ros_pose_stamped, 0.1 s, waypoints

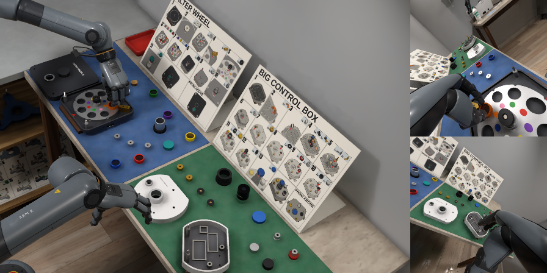R 465 -317 1073, 0 0 -100, 100 0 0, 96, tips 17 -13 122, 29 106 123, 6 107 125, -18 107 121. L 585 249 921, 0 0 -100, -31 95 0, 2, tips 17 -33 123, 25 -60 125, 6 -43 75, -13 -40 67. Base. Camera 291 -1117 2180, 30 64 -71, 93 -35 8
right_pose: {position: {x: 0.4649, y: -0.3172, z: 1.0731}, orientation: {x: -0.707, y: -0.707, z: 0.000, w: 0.000}}
right_gripper: {position: 0.0960}
right_thumb: {thumb_x: 0.0168, thumb_y: -0.0126, thumb_z: 0.1220}
right_index: {index_x: 0.0291, index_y: 0.1060, index_z: 0.1235}
right_middle: {middle_x: 0.0056, middle_y: 0.1069, middle_z: 0.1246}
right_ring: {ring_x: -0.0180, ring_y: 0.1068, ring_z: 0.1211}
left_pose: {position: {x: 0.5852, y: 0.2488, z: 0.9206}, orientation: {x: 0.155, y: -0.988, z: 0.001, w: 0.002}}
left_gripper: {position: 0.0021}
left_thumb: {thumb_x: 0.0167, thumb_y: -0.0329, thumb_z: 0.1234}
left_index: {index_x: 0.0246, index_y: -0.0595, index_z: 0.1248}
left_middle: {middle_x: 0.0056, middle_y: -0.0435, middle_z: 0.0751}
left_ring: {ring_x: -0.0131, ring_y: -0.0405, ring_z: 0.0670}
base: {forward: 0.0000, left: 0.0000, turn_left: 0.000}

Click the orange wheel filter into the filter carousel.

right_pose: {position: {x: 0.4653, y: -0.3168, z: 1.0734}, orientation: {x: -0.707, y: -0.707, z: 0.000, w: 0.000}}
left_pose: {position: {x: 0.5853, y: 0.2487, z: 0.9194}, orientation: {x: 0.155, y: -0.988, z: 0.001, w: 0.002}}
left_gripper: {position: 0.0016}
left_thumb: {thumb_x: 0.0166, thumb_y: -0.0329, thumb_z: 0.1234}
left_index: {index_x: 0.0246, index_y: -0.0597, index_z: 0.1249}
left_middle: {middle_x: 0.0056, middle_y: -0.0435, middle_z: 0.0753}
left_ring: {ring_x: -0.0133, ring_y: -0.0405, ring_z: 0.0671}
base: {forward: -0.0002, left: 0.0000, turn_left: 0.000}
